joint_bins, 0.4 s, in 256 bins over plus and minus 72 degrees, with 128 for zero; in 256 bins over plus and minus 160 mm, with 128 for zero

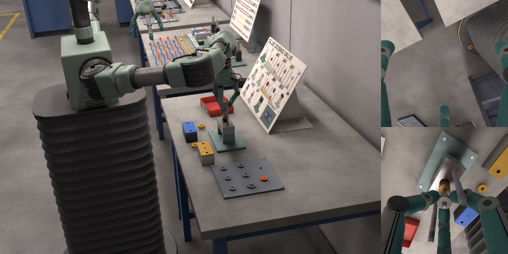R joints 104 41 -98 105 -114 108 34, 485 -197 156, 0 0 -100, -100 8 0, 18, tips 0 -17 146, 14 9 146, -15 8 145. L joints -3 125 28 123 -82 106 -81, 305 336 324, 0 0 -100, 0 -100 0, 142, tips 0 82 147, 71 -41 147, -71 -41 147. Torso joints 356. Base. Camera 21 -1684 864, 19 87 -45, 97 -25 -7

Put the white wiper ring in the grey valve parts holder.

139 127 128 123 133 137 119 5 128 128 128 128 128 128 128 128 128 128 128 128 128 128 128 128 255 128 128 128 128 128 128 128 128 128 128 128 128 128
